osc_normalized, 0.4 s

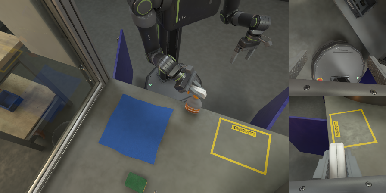R 440 -108 920, 62 53 -58, 65 -76 -1, 24. L 305 236 824, 19 -26 -95, 3 -96 27, 110. Camera 739 -429 1666, -46 9 -88, 37 93 -9

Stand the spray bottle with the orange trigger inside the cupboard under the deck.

[-0.322, 0.184, 0.055, 0.048, -0.006, 0.410, 1.00, -0.001, -0.001, 0.000, 0.000, 0.000, 0.000, -1.00]
